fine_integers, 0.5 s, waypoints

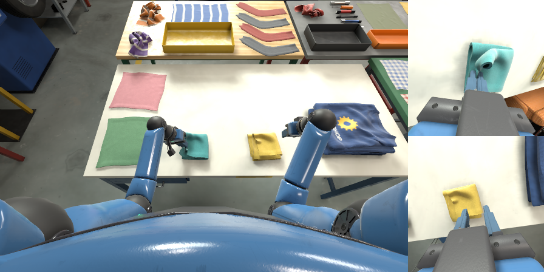R 480 -368 962, 31 0 -95, 1 -100 0, 36. L 490 97 836, 6 -40 -91, -3 -92 40, 5. Base. Head 0 62. Camera 95 0 1662, 47 0 -88, 0 -100 0
47959,-36834,96197,31010,129,4911,3554,48991,9683,83584,27281,-238,970,509,0,0,0,-3,10785

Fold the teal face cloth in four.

47963,-36866,96202,31011,128,4913,3561,48962,9836,83495,27572,-238,1008,2009,1,-7,-1,-3,10780
